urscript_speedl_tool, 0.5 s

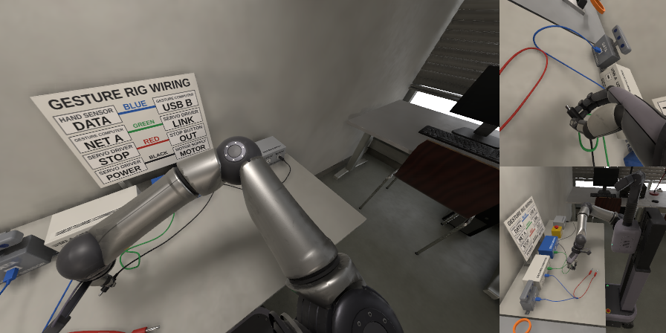R -342 482 100, 12 99 -9, -95 14 29, 9, tips 13 30 103, 19 52 105, 5 51 104, -8 36 47. Base. Camera 558, 0 69 73, 100 0 0

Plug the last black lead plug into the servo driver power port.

speedl(in_tool([-0.117, -0.039, -0.021, 0.52, 0.38, 1.04]), a=5)
rq_move(255)
set_thumb([0.000, 0.000, 0.000])
set_index([0.000, 0.000, 0.000])
set_middle([0.000, 0.000, 0.000])
set_ring([0.000, 0.000, 0.000])
set_base([0.000, 0.000, 0.000])
